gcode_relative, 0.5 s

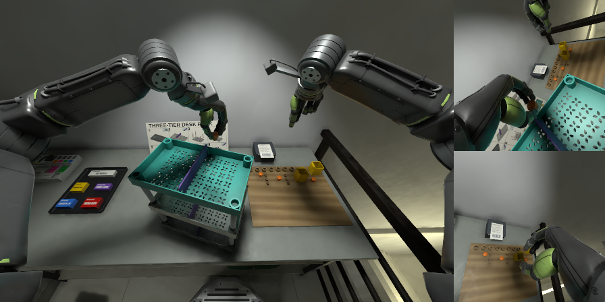R 544 -216 422, -1 0 -100, 88 -48 0, 24, tips 15 27 124, 24 66 125, 6 67 125, -10 41 65, -21 40 59. L 474 42 421, 0 0 -100, -76 64 0, 16, tips 16 -33 123, 24 -63 125, 6 -65 125, -10 -43 56, -22 -41 51. Base. Head 0 43. Camera 108 5 690, 73 0 -68, 0 -100 0

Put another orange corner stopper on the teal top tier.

T1 G91 G1 X0.1 Y-2.2 Z-0.5 A0.0 B0.0 C0.0 S24.7
T2 G91 G1 X0.1 Y-2.2 Z0.0 A0.0 B0.0 C0.0 S1.3
T2 M100 (thumb) -0.5 0.8 1.0
M100 (base) 1.2 21.4 0.7
